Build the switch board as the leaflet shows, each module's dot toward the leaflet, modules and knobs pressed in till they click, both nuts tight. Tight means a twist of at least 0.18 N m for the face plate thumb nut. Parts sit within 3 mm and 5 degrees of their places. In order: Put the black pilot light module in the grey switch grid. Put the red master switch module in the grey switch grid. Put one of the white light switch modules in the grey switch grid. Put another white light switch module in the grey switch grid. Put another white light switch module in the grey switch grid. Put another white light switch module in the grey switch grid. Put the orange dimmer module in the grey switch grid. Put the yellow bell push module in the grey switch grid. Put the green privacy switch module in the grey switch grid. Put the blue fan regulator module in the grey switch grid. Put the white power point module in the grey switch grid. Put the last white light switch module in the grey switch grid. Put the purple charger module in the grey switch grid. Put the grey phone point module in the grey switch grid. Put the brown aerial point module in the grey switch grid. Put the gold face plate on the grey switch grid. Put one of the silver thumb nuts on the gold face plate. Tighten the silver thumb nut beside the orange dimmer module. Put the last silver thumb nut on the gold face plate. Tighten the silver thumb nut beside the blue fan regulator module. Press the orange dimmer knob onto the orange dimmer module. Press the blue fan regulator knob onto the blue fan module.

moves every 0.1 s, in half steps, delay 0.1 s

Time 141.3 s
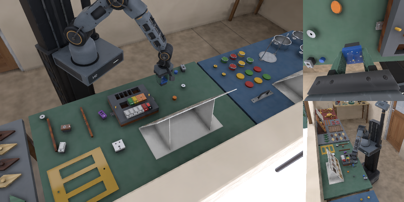C551 R528705458501600501419502441044e474595472

R396466422500418503500
R398484421500416503500
R399496420498416501500
R399502420498416501500
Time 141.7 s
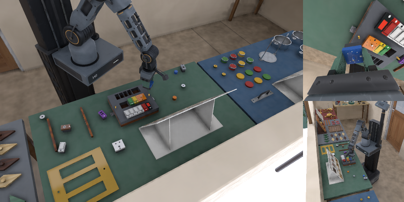C551 R507699442501600501467501406044e459585466

R401502422498416501500
R408502431498424501500
R420506442498436501500
R440514455498450501500
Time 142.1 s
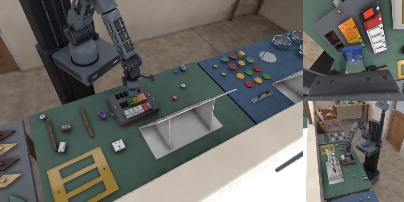C551 R487699426501600501524501403044e449582459

R457524465498462501500
R473528477500478500500
R487524489500490500500
R496518495
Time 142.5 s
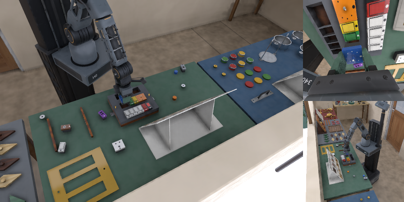C551 R479704420500600501546501411044e447583454

R499510498
R500504500
hold
hold
hold
